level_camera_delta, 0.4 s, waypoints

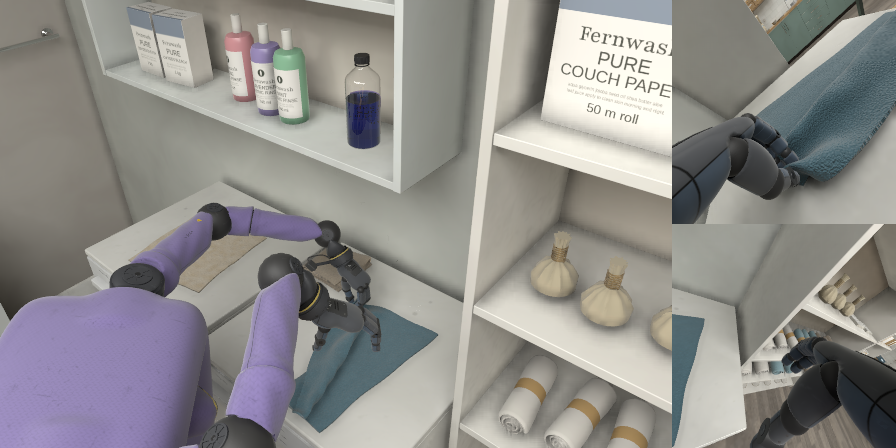R -20 741 701, -1 100 -1, 100 1 4, 83, tips 17 -11 104, 26 92 107, 7 92 107. L 0 1028 1114, 0 100 -1, -79 1 62, 1, tips 17 -28 106, 26 -44 106, 7 -44 106. Camera 1062, -3 57 82, 100 5 0

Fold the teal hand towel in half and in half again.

R500500500 L534447482506490500499t504465482i500521486m500512493
